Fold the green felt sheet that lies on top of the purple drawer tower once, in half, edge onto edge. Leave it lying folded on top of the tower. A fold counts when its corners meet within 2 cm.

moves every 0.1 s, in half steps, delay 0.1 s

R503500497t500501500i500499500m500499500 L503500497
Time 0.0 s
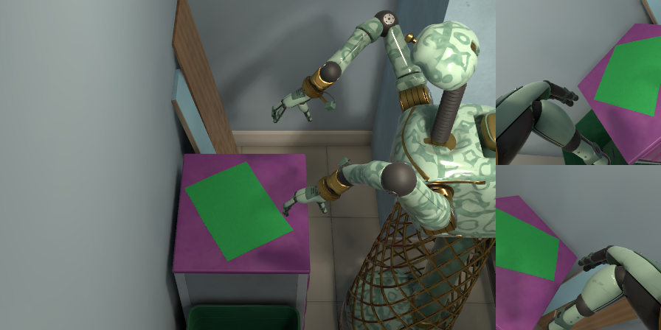C553 R519861566500600500400500502080t513490603i518589604m503590605e584805602 L525867490500600500600500498081t513510603i518411604m503410605e570784455

R500500489501494502500t500509501i500491501m500491500 L503500492
R495502478502482506500t500511501i500487501m500488500 L503500486
R492502469504474509500t500514501i500486501m500488500 L501498480
R489504463505468511500t500512500i500488500m500488500 L500496474
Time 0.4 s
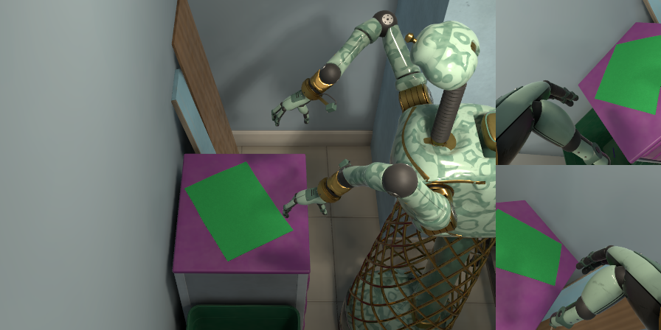C553 R517862562497600501401497490064t513500605i518576606m503579605e582805601 L524866487500600500600500498081t513510603i518411604m503410605e570784453

R489504461505464511500t500512500i500489500m500488500 L501496471
R488504460505464511500t500502500i500499500m500495500 L503496471
R488504460505466513500t500512499i500494499m500497499 L503496471
R488504460505466513500t500503500i500497500m500496500 L501498471
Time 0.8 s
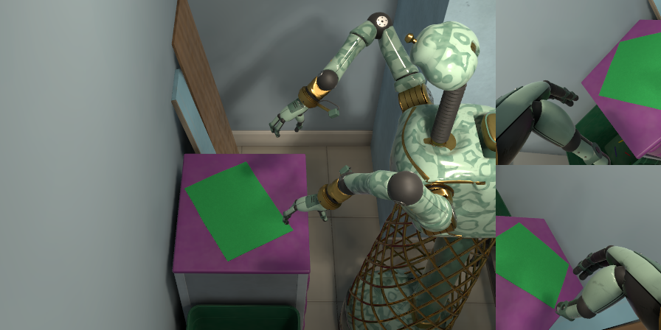C553 R514863553487599503408489463046t513510605i518569606m503569605e578804599 L524865481500600500600500498081t513510603i518411604m503410605e573784447

R486504460503464512500t500504500 L501498471
R487504462503464512500t501509499i500493499m500495500 L503496471
R489504461505464511500t502522495i500485497m500492498 L503496471
R488504460505464511500t500499500i500501500m500499500 L501496471
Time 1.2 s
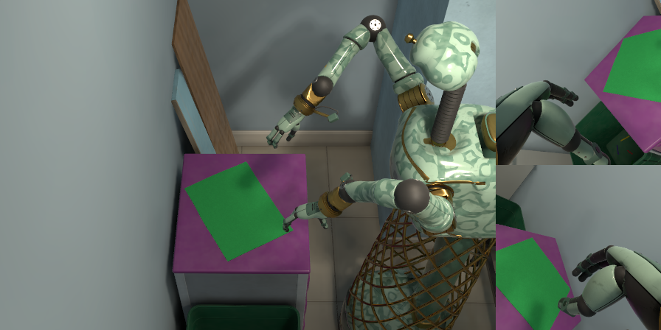C553 R510864545478598502423484439026t513522604i518559604m503563605e573804595 L524865475500600500600500498081t513510603i518411604m503410605e576784442

R488504460505466513500 L501498471
R489504461505466513500 L501498471
R489506461505464511500e472500475 L503496471
R487506462503464512500m500501500 L504496472
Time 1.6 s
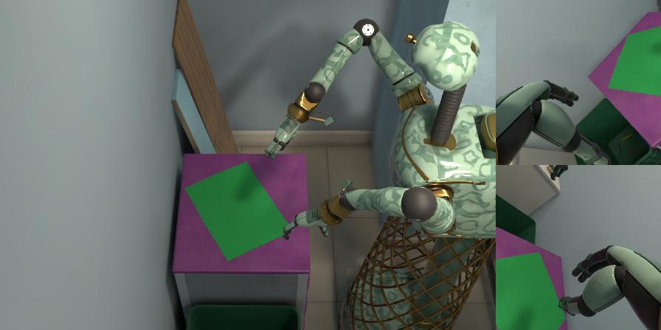C553 R506865536470595498444481420036t513515604i518564605m503564605e567803590 L524864469500600500600500498081t513510603i518411604m503410605e579785438

R487504462503466514500 L502496473
R489504463505466513500 L502496473
R489506463505464513500 L502498478
R487506464505464513500 L502498484
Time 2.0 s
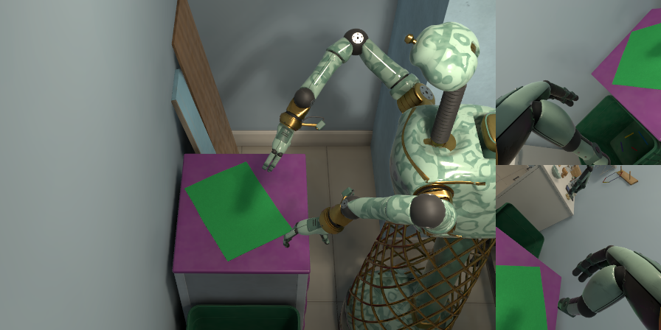C553 R502866527462592492469480407037t513514604i518565605m503565605e561814590 L524863463500600500600500498081t513510603i518411604m503410605e582785435

R487504464505464511500 L502498488
R489504461505464511500
R487506462503464514500
R487506464503464514500
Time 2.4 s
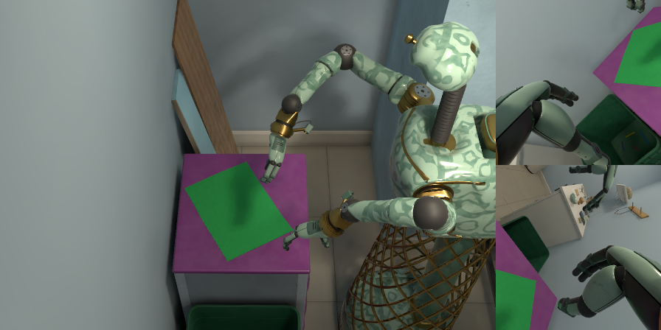C553 R498867519458589484498481402037t513514604i518565605m503565605e555824586 L524863462500600500600500498081t513510603i518411604m503410605e583785434

R487504464505464513500
R487504464505464513500
R487504464505464513500
R486504465505466513500
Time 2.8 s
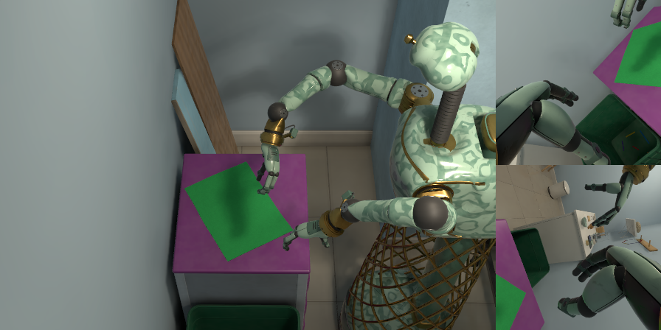C553 R495868510456586475527486405037t513514604i518565605m503565605e549830576 L524863462500600500600500498081t513510603i518411604m503410605e583785434

R488506466505468511500
R491504471505472511500
R495502483503482507500
R502500495
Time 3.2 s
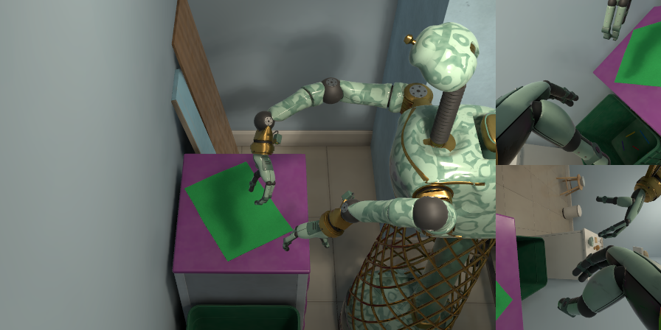C553 R492869503456584468547491412037t513514604i518565605m503565605e545832563 L524863461500600500600500498081t513510603i518411604m503410605e583785434

hold
hold
L503500503
hold
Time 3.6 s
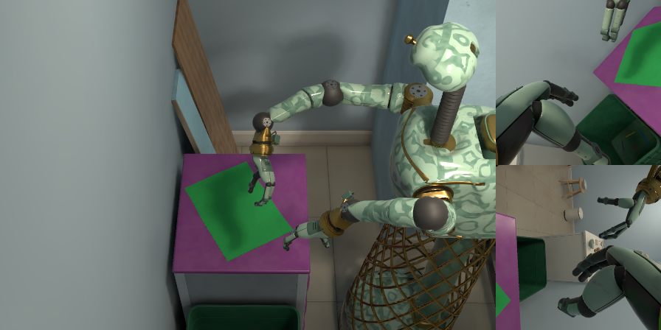C553 R492869504456584468547491412037t513514604i518565605m503565605e545832563 L524863462500600500600500498081t513510603i518411604m503410605e583785434

hold
R508500503 L505500502
R510500504
hold
R505498502
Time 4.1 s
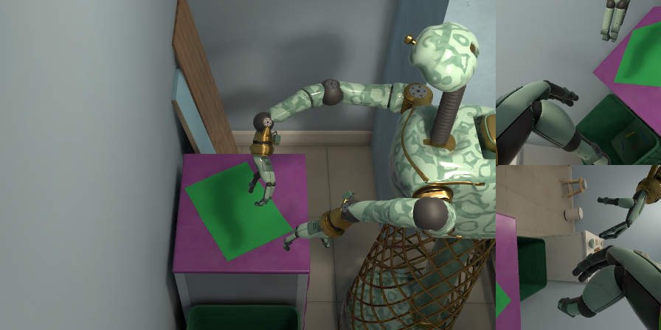C553 R492869504456584468547492412037t513514604i518565605m503565605e546832564 L524863462500600500600500498081t513510603i518411604m503410605e583785434

hold
L503502501
R505506502 L503506501
R505516502e500522494 L503514501e492520497
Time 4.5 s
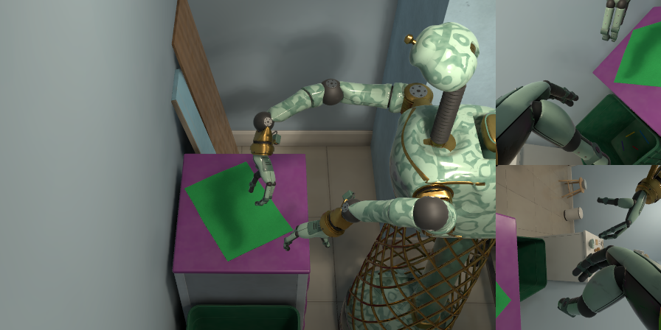C553 R492869504456584468547491412037t513514604i518565605m503565605e545832564 L524863462500600500600500498081t513510603i518411604m503410605e583785434

R505526502e500536494 L503526501e495534498
R505536502e500542494 L503538503e494540502
R505546502e500546494 L503546503e490544502
R505550502e500548494 L503552501e485548500
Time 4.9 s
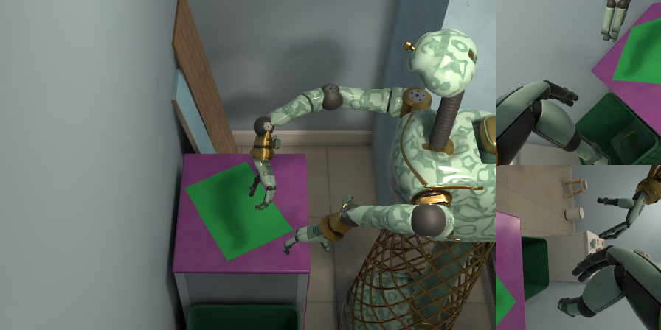C553 R492876504456584468547491412037t513514604i518565605m503565605e545841564 L524870462500600500600500498081t513510603i518411604m503410605e582794433

R505548502e500546494 L503550501e487546499
R505542502e500544494 L503542503e492542501
R505538502e500542494 L503538503e494542502
R505538502e500542494 L503540501e494542502
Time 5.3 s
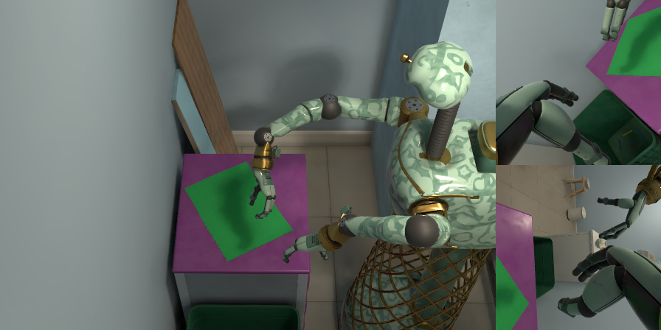C553 R492887504456584468547491412037t513514604i518565605m503565605e545850564 L524881462500600500600500498081t513510603i518411604m503410605e582804433

R505540502e500544494 L503540501e493542503
R505538502e500542494 L503538501e495540504
R505540502e500544494 L503542501e493542503
R504540500e499544492 L503542501e492542501
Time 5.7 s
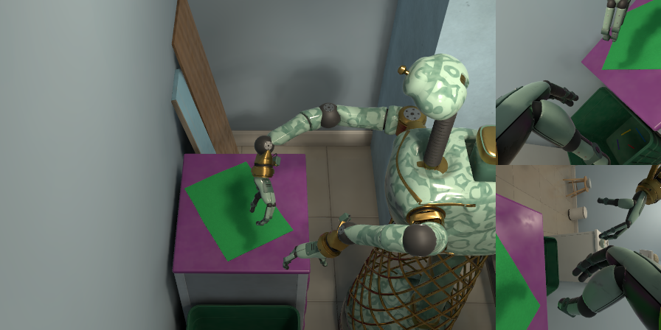C553 R492896504456584468547492412037t513514604i518565605m503565605e546860564 L524890461500600500600500498081t513510603i518411604m503410605e581813433

R503538501e499542492 L503538503e494540502
R503540503e500542494 L503538503e494540502
R505538502e500542496 L503538501e494540502
R505538502e500540496 L503538501e494540502
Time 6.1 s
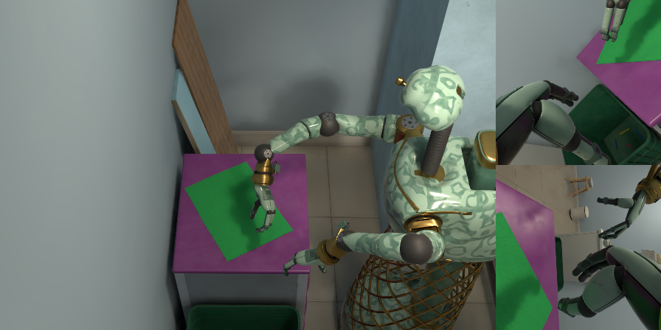C553 R492905504456584468547491412037t513514604i518565605m503565605e545869564 L524899462500600500600500498081t513510603i518411604m503410605e582822433

R505538502e500540494 L503538501e494540502
R505532502e500538494 L503534501e498538505
R505522502e500532494 L503524501e503532507
R505512502 L503512503e500518504
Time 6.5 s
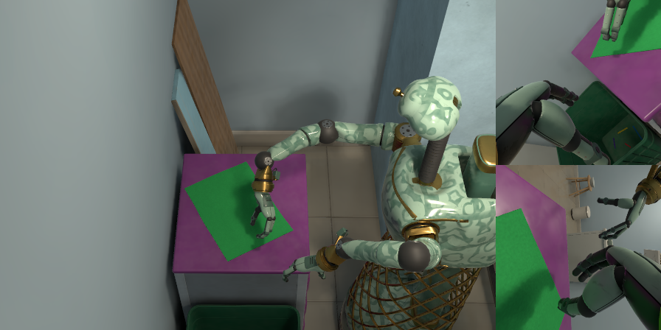C553 R492913504456584468547492412037t513514604i518565605m503565605e545876564 L524907461500600500600500498081t513510603i518411604m503410605e583830433

hold
L503500501
hold
R503500501
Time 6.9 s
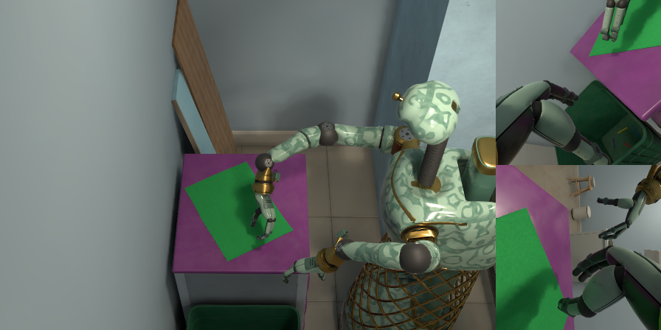C553 R492913504456584468547492412037t513514604i518565605m503565605e545877564 L525908462500600500600500498081t513510603i518411604m503410605e583830433

hold
R502514504
R498536505498500501500
R498542505
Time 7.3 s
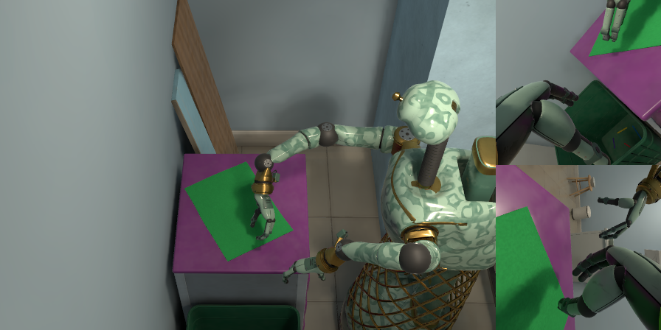C553 R492916504456584468547491412037t513514604i518565605m503565605e545879563 L524908462500600500600500498081t513510603i518411604m503410605e583830433

R500534504
R502520504501500502500
R503504503
hold
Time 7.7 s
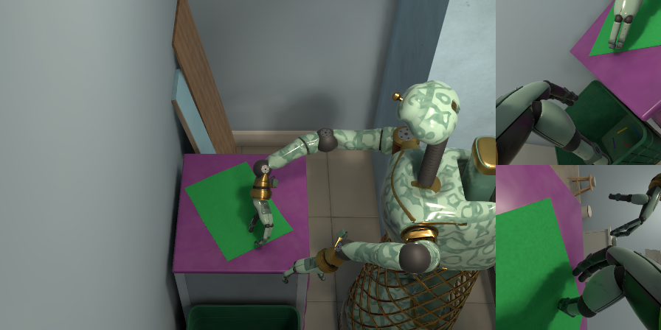C553 R491922504455583468547491412037t513514604i518565605m503565605e545882562 L524908462500600500600500498081t513510603i518411604m503410605e583830433

R505500502
R505502502
R503504503
hold
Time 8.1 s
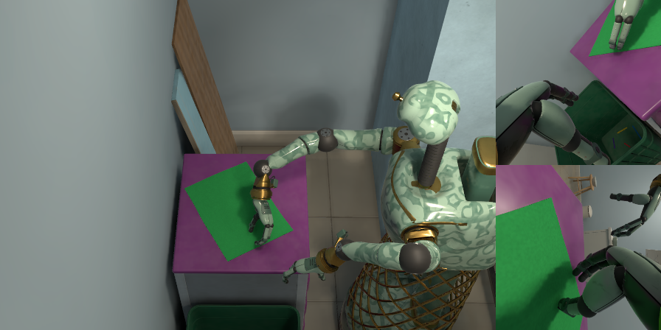C553 R491922505455583468547491412037t513515604i518565605m503565605e545882562 L524908462500600500600500498081t513510603i518411604m503410605e583830433

hold
Rt501499500
R504504500
hold
Rt501499500
R503506501
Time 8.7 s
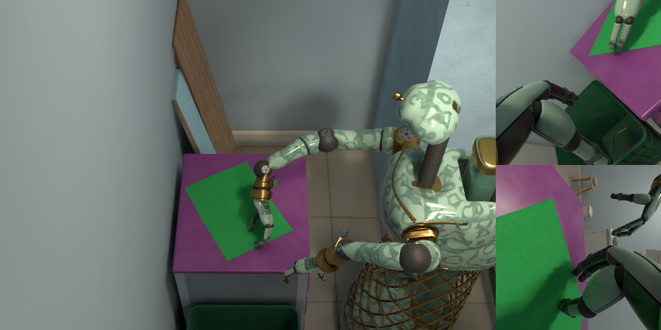C553 R491922505455583468547492412038t512514604i518565605m503565605e545882562 L525908462500600500600500498081t513510603i518411604m503410605e583830433

Rt502499501
hold
Rt503498501
Rt504498501
hold
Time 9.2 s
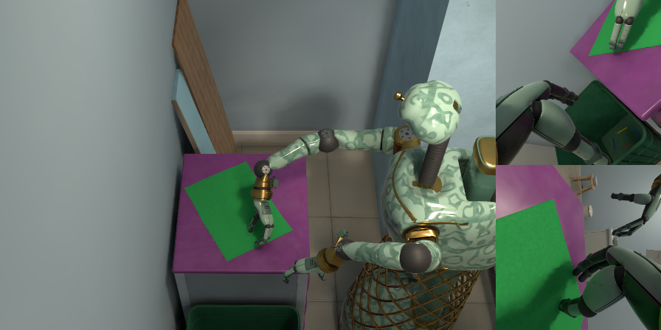C553 R491922504455583468547492412038t511514605i518565605m503565605e545882562 L525908462500600500600500498081t513510603i518411604m503410605e582830434

hold
R503506501t505498500
R504506500498506496500
R506506498500514496500
R507504495502522495500
R510504492501530493500t507499500
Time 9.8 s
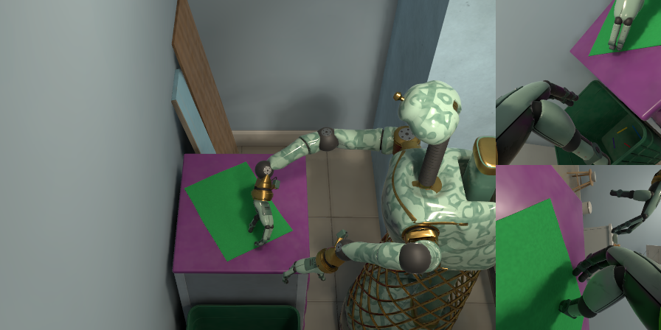C553 R491922504454584472540492409039t510513604i518564605m503565605e546881565 L524908462500600500600500498081t513510603i518411604m503410605e582830434

R511504491501534493500t507500500
R513504490501536493500t508501500
R511504489500534494500t508501500
R509504490500532494500t508501500
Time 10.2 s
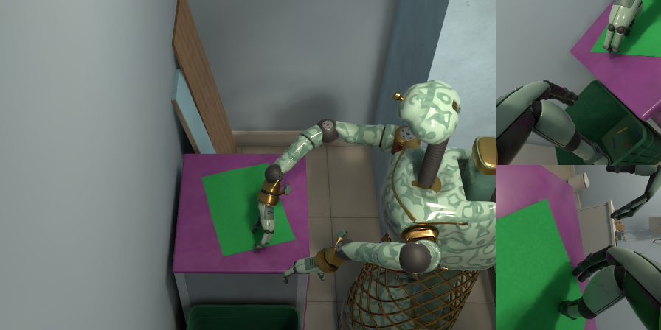C553 R492922502452587486515493401039t511512604i518564605m503565605e546873567 L525908462500600500600500498081t513510603i518411604m503410605e583830433

R510506492500526494500t509502500
R509506494498520494500t509502501
Rt509503501
R506506500
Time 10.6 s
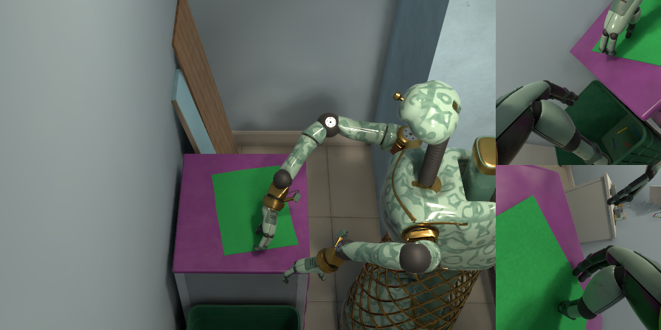C553 R493922501453588495497492400039t511512604i518565605m503565605e546867565 L525908462500600500600500498081t513510603i518411604m503410605e582830433

Rt509503500
hold
R504508500499502498500t510503500
R506506498502504499500
R507506495504508498500t510503500
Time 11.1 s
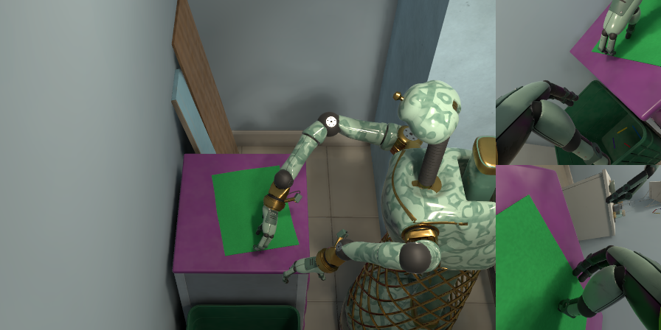C553 R493922501453588496496493400038t512514605i518565605m503565605e547865564 L525908462500600500600500498081t513510603i518411604m503410605e582830433

R506506493502516499500
R506506493499522498500
R506506493499520498500
R504506494499516498500
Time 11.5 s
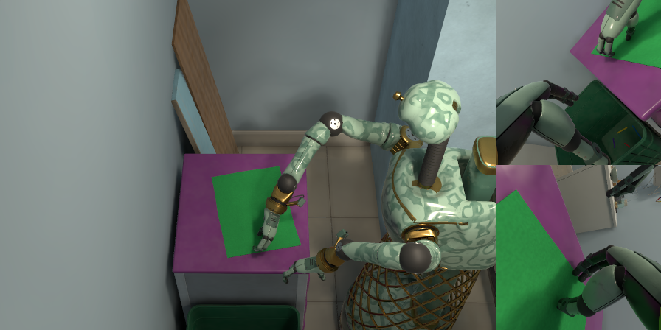C553 R493922500453588503484495401038t514514605i518565605m503565605e548857555 L525908462500600500600500498081t513510603i518411604m503410605e582830434

R506506498497510499500t507502499
hold
hold
R503506501t505501500
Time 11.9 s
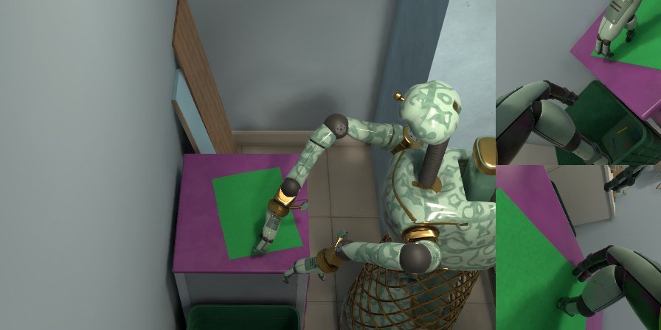C553 R494922499453588506478495403037t515515604i518565605m503565605e550854552 L525908462500600500600500498081t513510603i518411604m503410605e582830434

R499506498500498500500
R491506495498494501500
R481504490496490500500t504502500
R472504490496486500500t503502501
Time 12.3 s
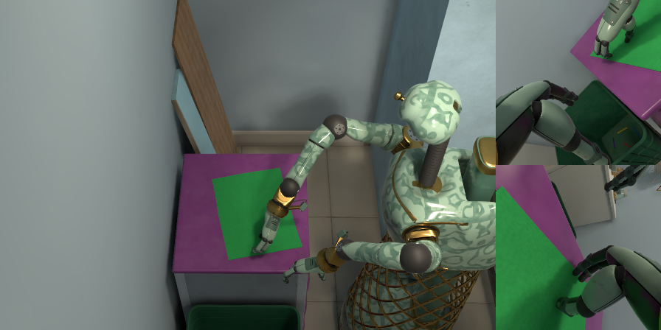C553 R492922498453588504481495402038t516514604i518565605m503565605e547860555 L525908462500600500600500498081t513510603i518411604m503410605e582830434

R468506489496484502500t501501501
R469506489496484502500
R477506492498486501500t500500501
R485506495498490501500t499500500
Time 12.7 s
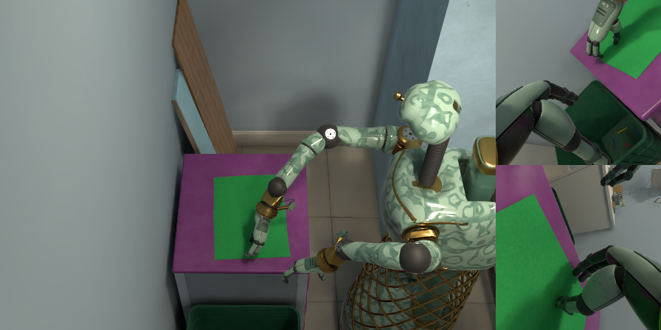C553 R485922495453588497493493400037t515515605i518565605m503565605e545873554 L525908462500600500600500498081t513510603i518411604m503410605e582830434

R492506497
hold
R501504502
Rt501499500
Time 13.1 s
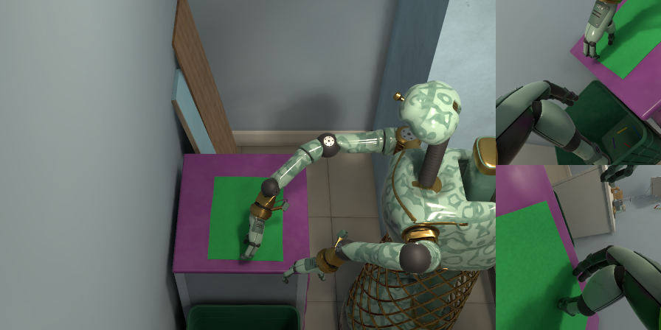C553 R483922494453588496496493400037t513515605i518565605m503565605e545875552 L525908462500600500600500498081t513510603i518411604m503410605e582830434

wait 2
R503506503
Rt501499500
R503508503
Rt501498500
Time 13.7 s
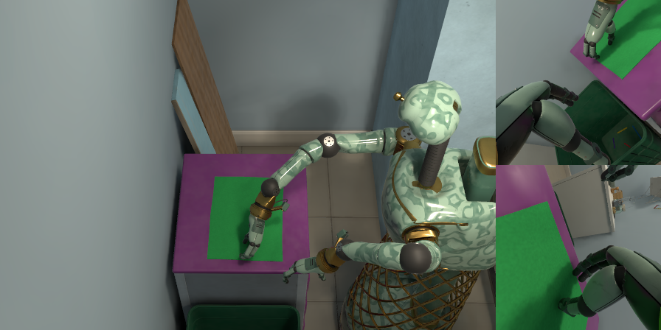C553 R483922494453588495496493400037t512515604i518565605m503565605e545875552 L525908462500600500600500498081t513510603i518411604m503410605e582830434

hold
Rt502498500
hold
Rt503497500
Rt503498501i500499500m500499500
R503506501497500499500t502503501i500495500m500495500
Rt501504501
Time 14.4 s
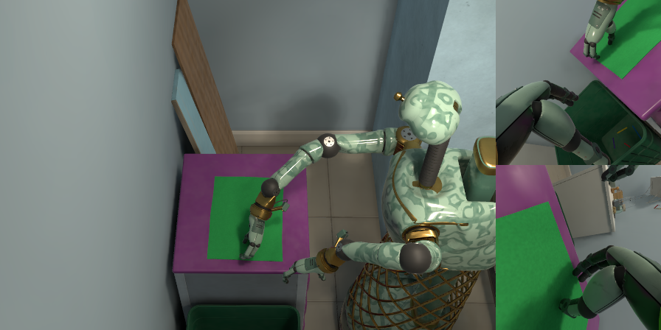C553 R483922494453588495496493400036t511515604i518563605m503563605e545876552 L525908462500600500600500498081t513510603i518411604m503410605e582830434

R502508504496502500500i500495500m500495500
Rt502505500i500495500m500495500
R503506501496500500500t503505500i500495500m500495500
R503506501495498498500t503505500i500495500m500495500
